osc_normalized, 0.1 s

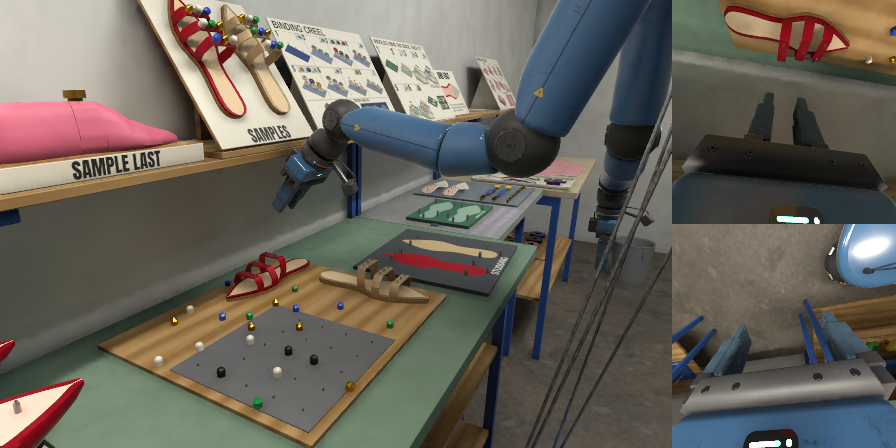R 102 -538 780, 0 0 -100, 0 100 0, 94. L 673 153 1016, 64 -2 -77, 3 100 0, 28. Base. Camera 86 888 1243, 51 -81 -28, -85 -53 0

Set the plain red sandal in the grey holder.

[0.000, 0.000, 0.000, 0.000, 0.000, 0.000, -1.00, 0.000, 0.000, 0.000, 0.000, 0.000, 0.000, 0.41, 0.005, -0.011, 0.000]
